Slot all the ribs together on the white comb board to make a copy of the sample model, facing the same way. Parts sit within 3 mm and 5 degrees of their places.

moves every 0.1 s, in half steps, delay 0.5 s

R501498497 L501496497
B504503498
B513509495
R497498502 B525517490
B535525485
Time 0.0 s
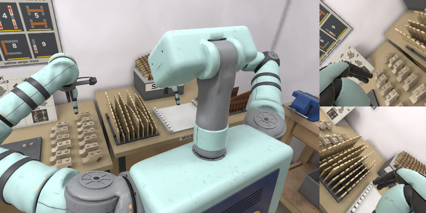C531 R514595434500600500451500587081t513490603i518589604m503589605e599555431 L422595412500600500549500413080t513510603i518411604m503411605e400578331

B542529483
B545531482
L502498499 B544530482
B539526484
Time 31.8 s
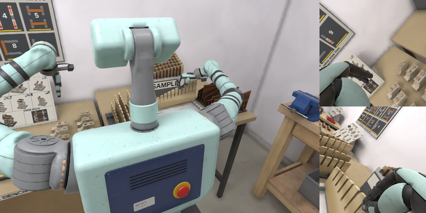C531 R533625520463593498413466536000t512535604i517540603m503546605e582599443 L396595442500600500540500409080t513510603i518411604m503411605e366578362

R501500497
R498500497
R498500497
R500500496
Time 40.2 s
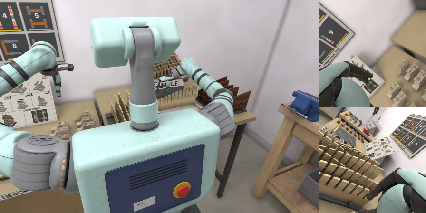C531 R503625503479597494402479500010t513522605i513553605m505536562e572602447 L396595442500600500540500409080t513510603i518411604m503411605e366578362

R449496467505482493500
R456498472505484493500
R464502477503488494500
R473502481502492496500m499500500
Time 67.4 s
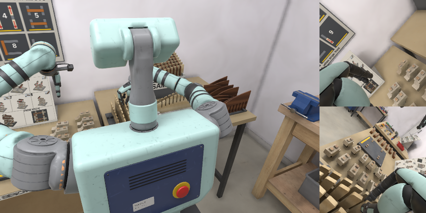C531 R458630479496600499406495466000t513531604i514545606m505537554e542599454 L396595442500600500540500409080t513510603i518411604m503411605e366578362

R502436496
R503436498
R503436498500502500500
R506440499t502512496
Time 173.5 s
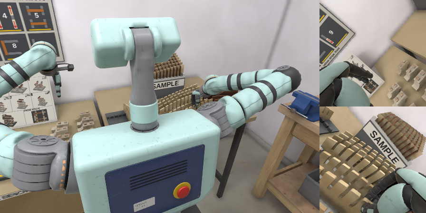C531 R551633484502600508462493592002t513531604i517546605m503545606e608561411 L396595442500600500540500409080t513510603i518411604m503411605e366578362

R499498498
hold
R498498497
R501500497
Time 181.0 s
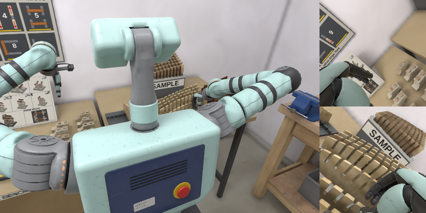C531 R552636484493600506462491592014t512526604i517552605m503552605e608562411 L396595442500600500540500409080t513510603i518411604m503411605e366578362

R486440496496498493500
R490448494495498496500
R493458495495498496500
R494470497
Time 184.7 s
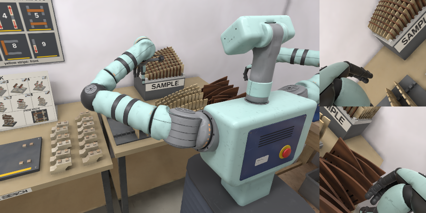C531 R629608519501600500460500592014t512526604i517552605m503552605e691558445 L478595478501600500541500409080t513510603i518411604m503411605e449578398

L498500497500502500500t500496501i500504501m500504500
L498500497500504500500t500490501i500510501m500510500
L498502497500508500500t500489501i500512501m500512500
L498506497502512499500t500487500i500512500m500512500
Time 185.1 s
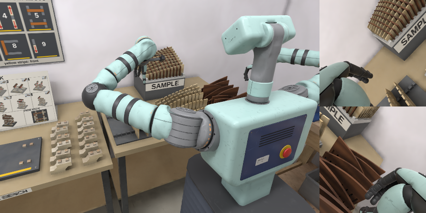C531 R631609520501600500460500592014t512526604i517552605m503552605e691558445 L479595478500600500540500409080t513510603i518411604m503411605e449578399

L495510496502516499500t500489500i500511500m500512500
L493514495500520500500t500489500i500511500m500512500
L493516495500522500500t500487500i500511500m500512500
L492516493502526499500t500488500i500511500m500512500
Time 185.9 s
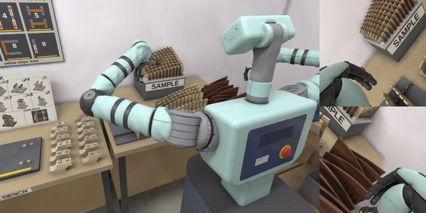C531 R630609520501600500460500592014t512526604i517552605m503552605e691558445 L478599478501600500525500403047t513491605i518432606m504431605e448583396

L491524492501532502500t500497499i500504499m500502499
L491524492502534499500t501484495i499512496m500507498
L491522492502534499500t500498500i500501500m500501500e505536497
L492522493500532500500i500498501
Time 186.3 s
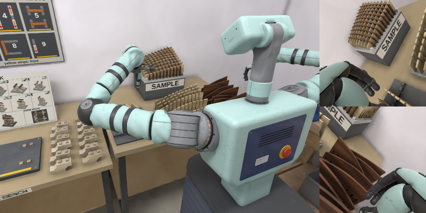C531 R630609520501600500460500592014t512526604i517552605m503552605e691558445 L476604476501600501502501400021t513478605i518444606m504445605e446589392

L492524493500532500500m500497501
L492524493500534500500
L490522494502534499500
L489524493502532499500t500501500i500499500
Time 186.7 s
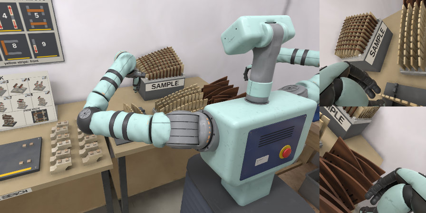C531 R630609520501600500460500592014t512526604i517552605m503552605e691558445 L474609475502600502477502403005t513469603i517452604m504450604e446595389

L491522492500532500500
L492522491500532500500
L492522493501532502500
L492520493501534502500
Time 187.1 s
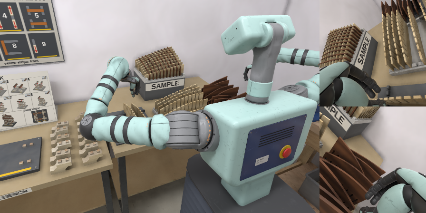C531 R630609520501600500460500592014t512526604i517552605m503552605e691558445 L472615474502600502453503412013t513473605i517448605m504447605e447602388

L492518493500530500500
L493518492500526500500
L494516494500524500500
L494512494500520500500
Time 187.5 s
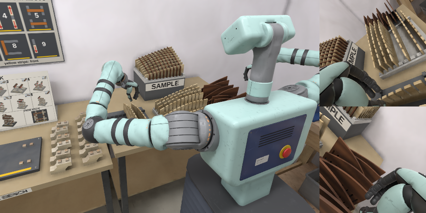C531 R630609520501600500460500592014t512526604i517552605m503552605e691558445 L470621473503600502432504427014t513474604i517447605m504447605e448605389

L495508496500516500500
L498506497503512501500
L500504496503508501500
L500502496500504500500
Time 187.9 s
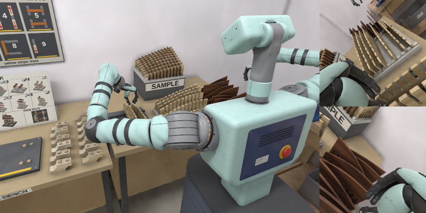C531 R630609520501600500460500592014t512526604i517552605m503552605e691558445 L468625472504600502417504444014t513474604i517447605m504447605e450607392

hold
hold
hold
hold
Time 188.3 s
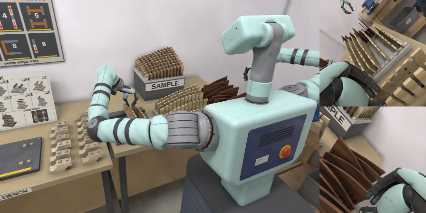C531 R630609520501600500460500592014t512526604i517552605m503552605e691558445 L467628471504600502411505454014t513474604i517447605m504447605e450608393

L501496497
L500494496
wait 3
L502500499500502500500
L500504500
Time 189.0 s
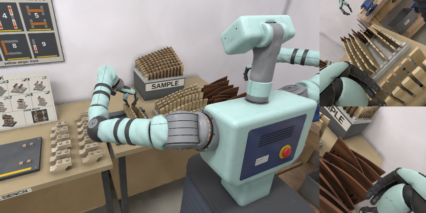C531 R630609520501600500460500592014t512526604i517552605m503552605e691558445 L467628471504600502411505455014t513474604i517447605m504447605e451608394

L500506500
L502508499
L501508497
L501508497
L501508497
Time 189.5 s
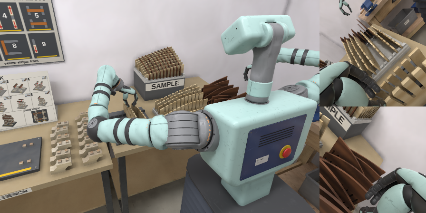C531 R630609520501600500460500592014t512526604i517552605m503552605e691558445 L467628471504600502411504455014t513474604i517447605m504447605e451608394

L501508497
L501508497
L499508498
L499508498
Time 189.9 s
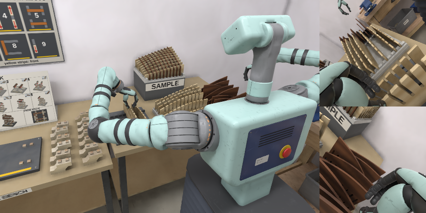C531 R630609520501600500460500592014t512526604i517552605m503552605e691558445 L467630471504600502411504455014t513474604i517447605m504447605e451609394

L501508497
L501506497
hold
hold
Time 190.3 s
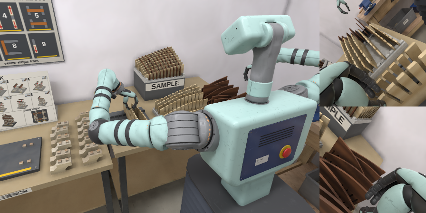C531 R630609520501600500460500592014t512526604i517552605m503552605e691558445 L467633471504600502411504455014t513474604i517447605m504447605e451611393

hold
Lt500495500i500506500m500505500
hold
Lt500495500i500506500m500505500
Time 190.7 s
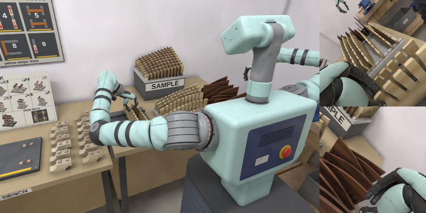C531 R630609520501600500460500592014t512526604i517552605m503552605e691558445 L467635471504600502411504455014t513474604i517447605m504447605e452612393

Lt500495500i500506500m500505500
Lt500495500i500506500m500505500
Lt500500499i500501499m500506500
Lt500495498i500505498m500501499
Lt501490496i500506497m500501498
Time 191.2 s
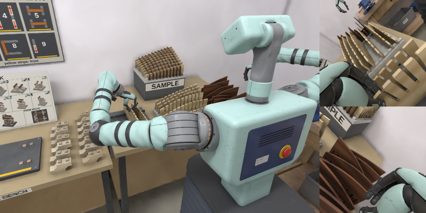C531 R630609520501600500460500592014t512526604i517552605m503552605e691558445 L467635471504600502411504455006t513470605i517452606m504451605e452612393

Lt501488496i500504498
hold
Lt501490497i499503498
Li499503498
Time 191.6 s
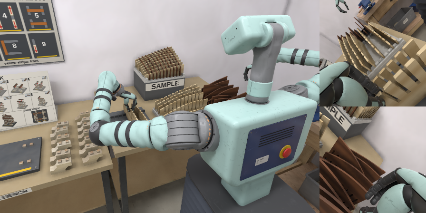C531 R630609520501600500460500592014t512526604i517552605m503552605e691558445 L467635471504600502411504455003t513471605i518455606m503455606e452612393

hold
L499494498
L501492497
L501486497
L501480497
L502472496
L503466498
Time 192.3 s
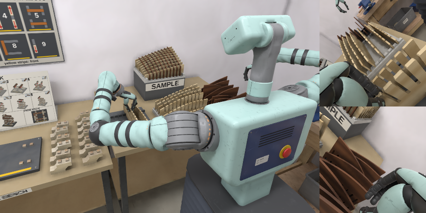C531 R630609520501600500460500592014t512526604i517552605m503552605e691558445 L467635471504600502411504455002t512470605i517457606m503455605e452612393

L504460500500498500500e498484513
L504456500
L504450500500496500500
L507444500
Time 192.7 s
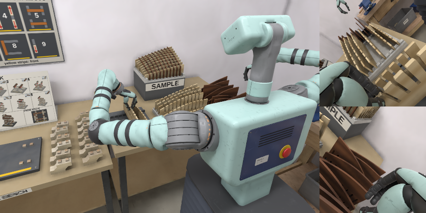C531 R630609520501600500460500592014t512526604i517552605m503552605e691558445 L467632471504600502411504455002t512470605i517457606m503455605e451611393

L509446499500496500500
L509450499500496500500
L509456499500496500500
L506464499499496498500t503489497i500503498
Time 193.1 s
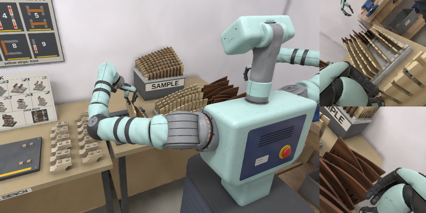C531 R630609520501600500460500592014t512526604i517552605m503552605e691558445 L468624472504600502411504454002t512470605i517457606m503454605e450607395

L504472500499496498500
L504478500
L504484500502498499500
hold
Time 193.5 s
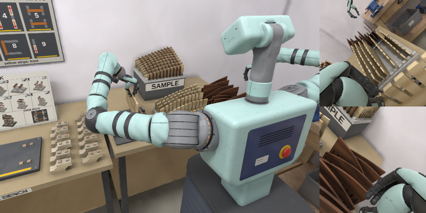C531 R630609520501600500460500592014t512526604i517552605m503552605e691558445 L470613472504600502413504451002t512470605i517457606m503454605e449600396

hold
hold
L503496498500498500500
L506494499500496500500
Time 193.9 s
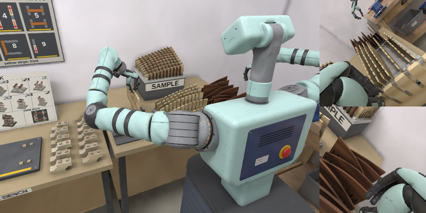C531 R630609520501600500460500592014t512526604i517552605m503552605e691558445 L471608473504600501414504449002t512470605i517457606m503454605e449596397

L507492500501494502500
L511492503501492502500
L518492503500490500500
L521492504500488500500
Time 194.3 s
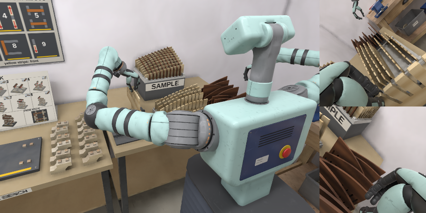C531 R630609520501600500460500592014t512526604i517552605m503552605e691558445 L471607473505600502414505449002t512470605i517457606m503454605e449596397

L524492505502486499500
L527492507502482499500
L530492508500480500500
L534492511499478498500e506506510
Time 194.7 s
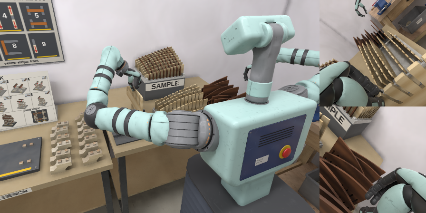C531 R630609520501600500460500592014t512526604i517552605m503552605e691558445 L473606474504600502417504444002t512470605i517457606m503454605e449596397

L536492511501476497500
L539492512502474499500
L544492512502472499500
L545490514502470499500t504489496i500503498
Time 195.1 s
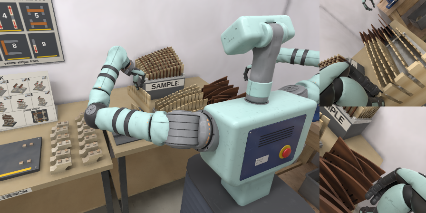C531 R630609520501600500460500592014t512526604i517552605m503552605e691558445 L479605476503600503425504434002t512470605i517457606m503454605e449596397

L546492515500468500500
L547492514500468500500
L547492514502470499500
L546492515502470499500
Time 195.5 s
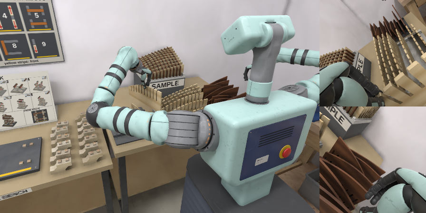C531 R630609520501600500460500592014t512526604i517552605m503552605e691558445 L487604479504600503439505421002t512470605i517457606m503454605e450596399

L546492515502468499500
L547492514502468499500
L547492514500470500500e528484544
L547492514500470500500
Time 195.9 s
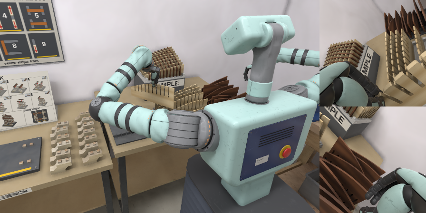C531 R630609520501600500460500592014t512526604i517552605m503552605e691558445 L498603483503600504460504409002t513470605i518457606m503454605e451593403

L547494514502468499500
L549494513502468499500
L549492513500470500500
L545490514500470500500
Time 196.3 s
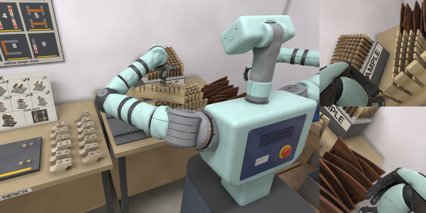C531 R630609520501600500460500592014t512526604i517552605m503552605e691558445 L508602487502600505483505402002t513470604i518457606m503454605e455588410

L545492514502468499500
L546492513502470499500
L544492512500472500500
L538494510500474500500
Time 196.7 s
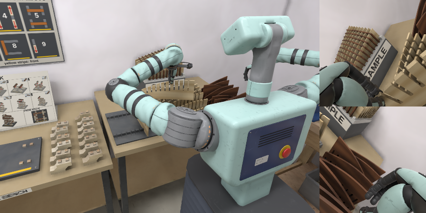C531 R630609520501600500460500592014t512526604i517552605m503552605e691559445 L519602491501600505507505400002t513470604i518457606m503454605e463583420

L535494510502476499500
L531496510502478499500
L526500508500482500500
L522502506500484500500
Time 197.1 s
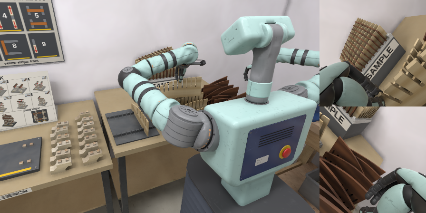C531 R630609520501600500460500592014t512526604i517552605m503552605e691559445 L529601495500600505530505405002t513470604i518457606m503454605e473575429

L519508505503486501500
L515516503502490499500e526512513
L510516501500494500500
L506514499500496500500
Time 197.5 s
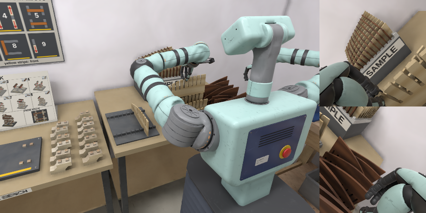C531 R630609520501600500460500592014t512526604i517552605m503552605e691559445 L537601498499600505547505412002t513470604i518456606m503454605e484568435

L503510498
L501504497
hold
hold
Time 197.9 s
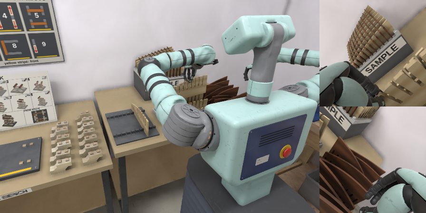C531 R630609520501600500460500592014t512526604i517552605m503552605e691558445 L541604499499600505555505417002t513470604i518456606m503454605e491567438

hold
hold
hold
hold
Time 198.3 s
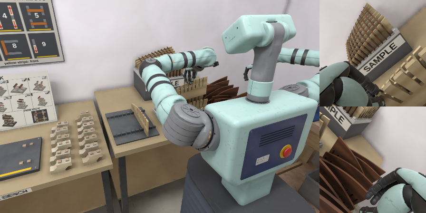C531 R630609520501600500460500592014t512526604i517552605m503552605e691558445 L542607500498600505556505417002t513469604i518456606m503454605e492569438

L499496498500498500500
L498496497
hold
hold
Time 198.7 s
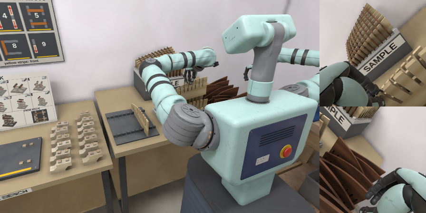C531 R630609520501600500460500592014t512526604i517552605m503552605e691558445 L542606500498600505556505417002t513469604i518456606m503454605e492569438

hold
L498498497
L498500497503502501500t502490497i499505498m500501500
L498502497
L498504497503504501500
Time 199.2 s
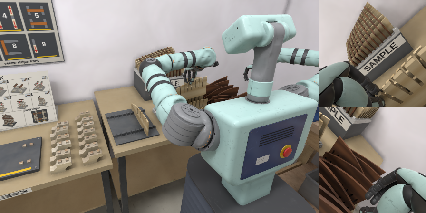C531 R630609520501600500460500592014t512526604i517552605m503552605e691558445 L542606500498600505557505418002t513469604i518456606m503454605e492568438

L500508496503504501500
L500512496503504501500
L500518496504506502500
L500522496504506502500
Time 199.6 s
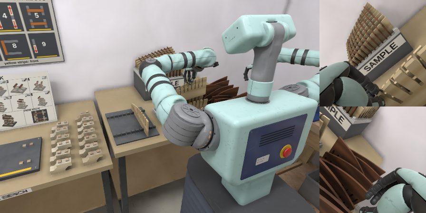C531 R630609520501600500460500592014t512526604i517552605m503552605e691558445 L542607500498600506556506417002t513469604i518456606m503454605e492569438

L500526496
L498530497
L498530497
L500530496
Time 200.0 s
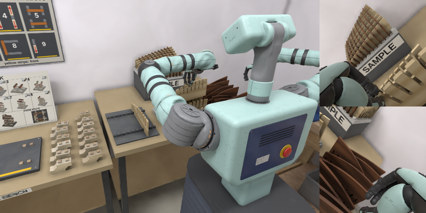C531 R630609520501600500460500592014t512526604i517552605m503552605e691558445 L542609500498600508554508416002t513470605i517456606m503454605e491571438

L501526497502500499500
L501522497
L500516496
L498512497
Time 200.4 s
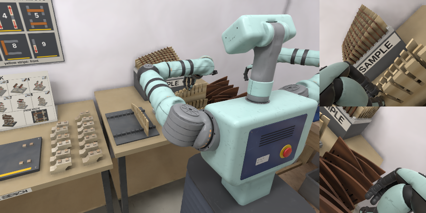C531 R630609520501600500460500592014t512526604i517552605m503552605e691558445 L542616500497600509551510415002t513470605i517456606m503454605e490575438

L498506497
L498502497
L498500497
hold
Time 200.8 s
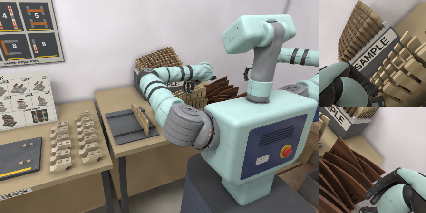C531 R630609520501600500460500592014t512526604i517552605m503552605e691558445 L542623500497599510552510415002t513470605i517456606m503454605e490579439

hold
hold
hold
hold
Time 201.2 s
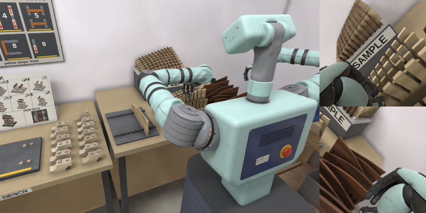C531 R630609520501600500460500592014t512526604i517552605m503552605e691558445 L542625499497599510552510415002t513470605i517456606m503454605e489581439

hold
L499494498497498499500
hold
Lt501489497i500503498
L498494497500498500500
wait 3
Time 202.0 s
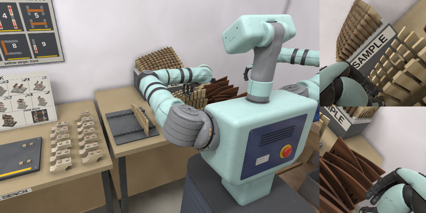C531 R630609520501600500460500592014t512526604i517552605m503552605e691558445 L541625500497600509552509415002t513470605i517456606m503454605e490581439

hold
hold
L500496496499498498500
hold
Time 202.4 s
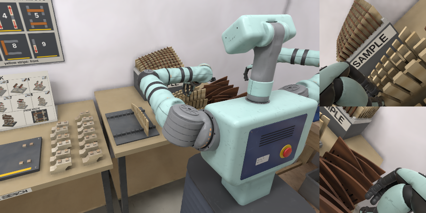C531 R630609520501600500460500592014t512526604i517552605m503552605e691558445 L541625500497600508553508416002t512469605i517456606m503453606e490580439

L499496498500498500500
L499496498500496500500
L498494497
L498494497500498500500
hold
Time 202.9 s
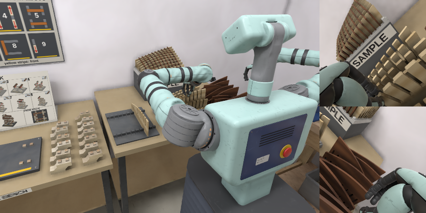C531 R630609520501600500460500592014t512526604i517552605m503552605e691558445 L541625499498600507554508416002t512469605i517456606m503453606e490580439

hold
hold
hold
hold
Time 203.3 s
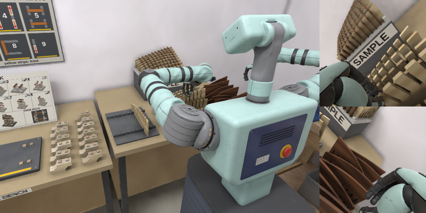C531 R630609520501600500460500592014t512526604i517552605m503552605e691558445 L541625499497600507555507417002t512469605i517456606m503453606e490580439

hold
L498496497500498500500
hold
hold
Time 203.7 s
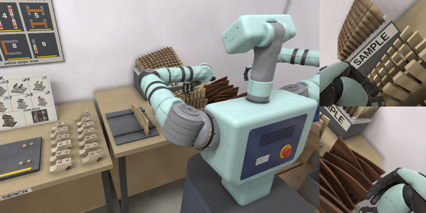C531 R630609520501600500460500592014t512526604i517552605m503552605e691558445 L541625499497600507556507417002t512469605i517456606m503453606e491580439

L500498496
hold
L498500497
L498502497
L499502498
